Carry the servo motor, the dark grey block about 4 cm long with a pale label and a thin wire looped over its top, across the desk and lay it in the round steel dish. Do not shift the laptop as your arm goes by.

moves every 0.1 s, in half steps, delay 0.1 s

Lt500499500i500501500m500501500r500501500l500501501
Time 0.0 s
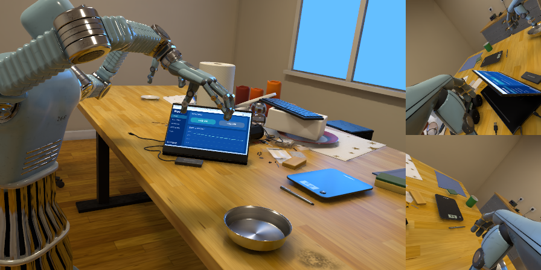C516 R507556496500600500595500470108t516523626i525655627m507655627r489656622l472656603e438509438 L466553598500600501404500529108t516477626i525345627m507345627r489344622l472344603e391567629

L502500506500496500500t500492502i500512500m500512500r500512500l500507503
L506502518500490500500t500490502i500512500l500509503
L510506535500482500500t500490500i500512500m500512500r500512500l500513501
R499498498 L514508549502472499500t500488500i500512500m500512500r500512500l500511499
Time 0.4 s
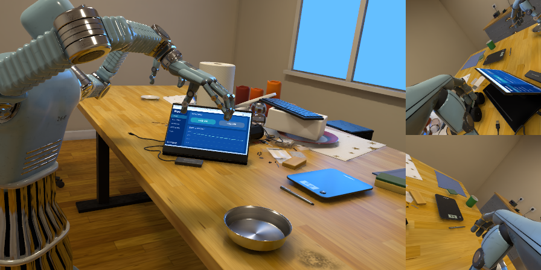C516 R507557496500600500595500470108t516523626i525655627m507655627r489656622l472656603e438509438 L468554602500600501402500522094t516467628i525357627m506357627r489357622l472355607e390567629

L518510561502466499500t500490499i500511500m500511500r500511500l500510499
L520514565500464497500t500492499i500505500m500505500r500505500l500504499
L521518566500464497500t500494499i500503500m500503500r500503500l500502500
L520520567502462499500t500496500
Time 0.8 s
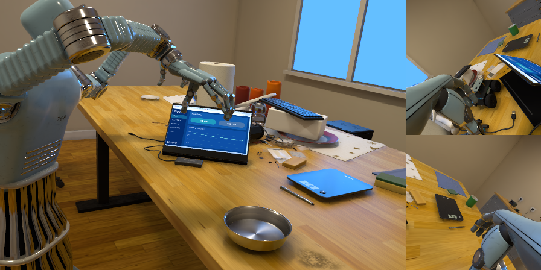C516 R507556496500600500595500470108t516523626i525655627m507655627r489656622l472656603e438509437 L473557616501600501400501496074t516458628i525367627m506367627r489366622l472365606e387567628

L521524566502462499500t500496500
L521530566502462499500t500499500i500501500m500501500
L524534567502462499500t500497500i500503500m500502500
L525536568502462499500t500499500i500501500m500501500
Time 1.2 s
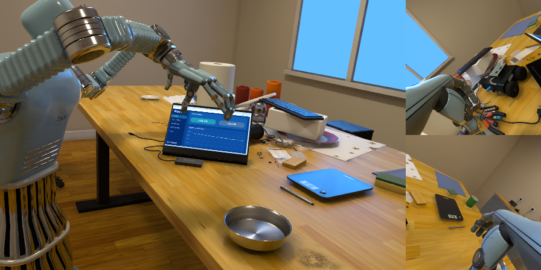C516 R507556496500600500595500470108t516523626i525655627m507655627r489656622l472656603e438509437 L478564631500600501406500467069t516455628i525370627m506369627r489368622l472365606e386567628

L525538568502462496500i500499500
L522540568503462498500m500499500
L520538565502464499500
L519534560502466499500
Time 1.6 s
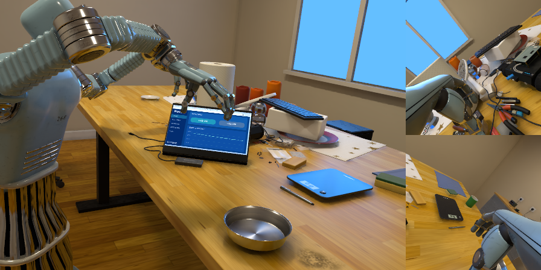C516 R507556496500600500595500470108t516523626i525655627m507655627r489656622l472656603e438509437 L484573646500600501418501442068t516453628i525369627m506369627r489368622l472365606e388567628

L517530550503472498500
L513524538503478498500
L508512521502488499500
L503504508502496499500
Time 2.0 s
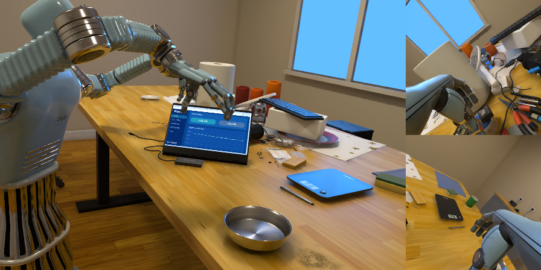C516 R507556496500600500595500470108t516523626i525655627m507655627r489656622l472656603e438509437 L487578655500600502429502430068t516453628i525369627m506369627r489368622l472365606e391567629

hold
hold
L501500502
L511506515
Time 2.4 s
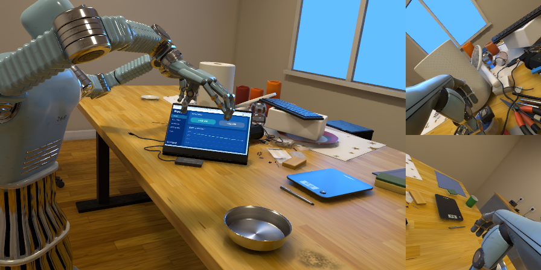C516 R507556496500600500595500470108t516523626i525655627m507655627r489656622l472656603e438509437 L487578655501600503429503429068t516453628i525369627m506369627r489368622l472365606e391567629

L523514528
L536530543500498500500e523496501
L543544548e527498500
L532554534e516508498
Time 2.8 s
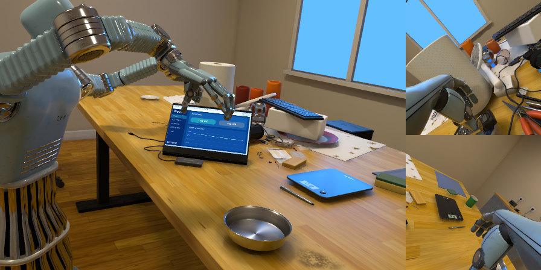C516 R507556496500600500595500470108t516523626i525655627m507655627r489656622l472656603e437508437 L495585664500600502430502429068t516453628i525369627m506369627r489368622l472365606e396566629

L513558515e500520497
L504546505e492522496
L498532501e492518496
L497516500e496508498
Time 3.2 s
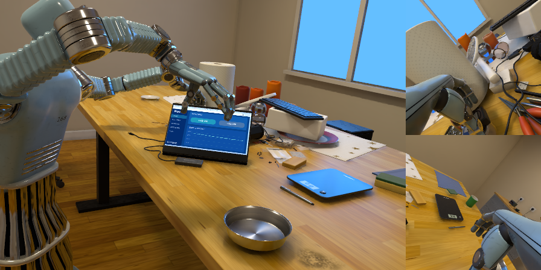C516 R507556496500600500595500470108t516523626i525655627m507655627r489656622l472656603e437508437 L497595666501600503430503429068t516453628i525369627m506369627r489368622l472365606e396570628

hold
hold
hold
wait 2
Lt500488500i500512500m500512500r500512500l500512500
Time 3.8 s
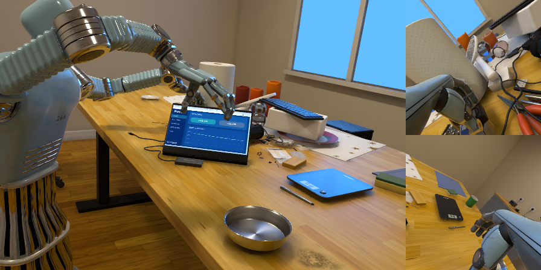C516 R507556496500600500595500470108t516523626i525655627m507655627r489656622l472656603e438509438 L497596666501600503430503429068t516453628i525369627m506369627r489368622l472365606e396570628

hold
Lt500488499i500512500m500512500r500512500l500512500
Lt500490499i500512500m500512500r500512500l500512500
Lt500489499i500499500m500512500r500512500l500512500
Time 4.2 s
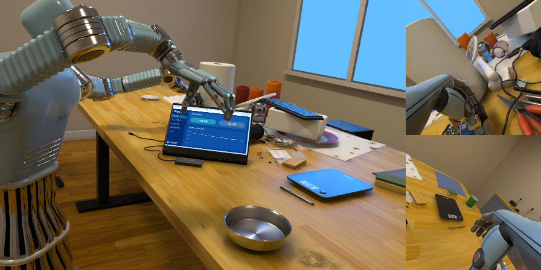C516 R507556496500600500595500470108t516523626i525655627m507655627r489656622l472656603e438509438 L497596666501600503430503429040t516440627i525383627m506383627r489384622l472381606e396570628

Lt500490501i500497500m500498500r500505500l500505500
Lt500498500i500502500m500500499r500502500l500502500
Lt500495499i500510500m500505499r500503500l500502500
Lt500494498i499512499m500509499r500504500l500504500
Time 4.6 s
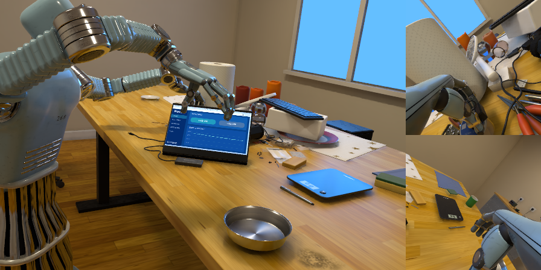C516 R507556496500600500595500470108t516523626i525655627m507655627r489656622l472656603e438509438 L497596666501600503430503429037t516436628i525383628m506383627r489390622l472388606e396570628

Lt500491498i499509499
hold
hold
hold
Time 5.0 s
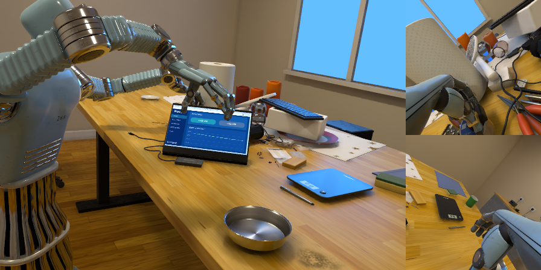C516 R507556496500600500595500470108t516523626i525655627m507655627r489656622l472656603e438509438 L497596666501600503430503429034t516436627i525386628m506386628r489393622l472391606e396570628

hold
L500490500
L499476498
L498456497
L494436495
